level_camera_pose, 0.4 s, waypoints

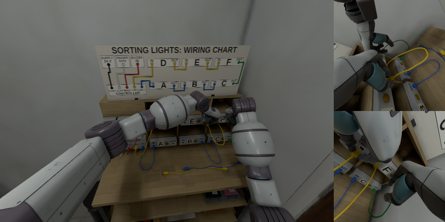R 425 456 648, 38 92 8, 4 -11 99, 15, tips 21 34 153, 23 83 155, 9 55 93. L 270 456 668, -4 90 43, -98 5 -19, 2, tips 20 -42 153, 24 -73 155, 9 -56 79. Base. Head 0 29. Camera 695, 0 48 88, 100 0 0
R606614412538592508504489599015t500500500i500500500m500500500 L568614417496590543402505481002t500500500i500500500m500500500 B500500500 E500500

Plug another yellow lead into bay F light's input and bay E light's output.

R606614412538592508504489599014t500499500 L567614417497591540402506480000t501493498i501506498
